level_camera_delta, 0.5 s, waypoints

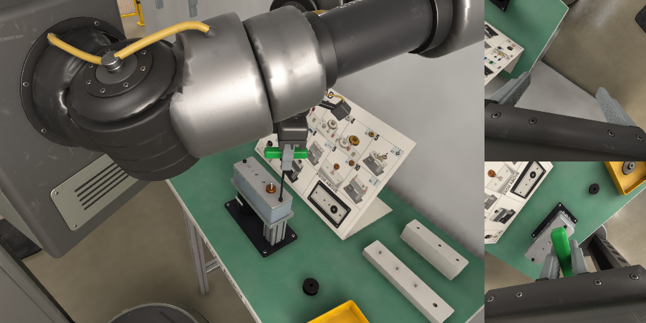R 86 447 487, 0 100 0, -1 0 -100, 17. L -179 298 928, 0 100 0, -83 0 55, 110. Base. Camera 1554, 0 68 73, 100 0 0

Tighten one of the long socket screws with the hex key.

R501502500499519500483 L501500500 B500500500
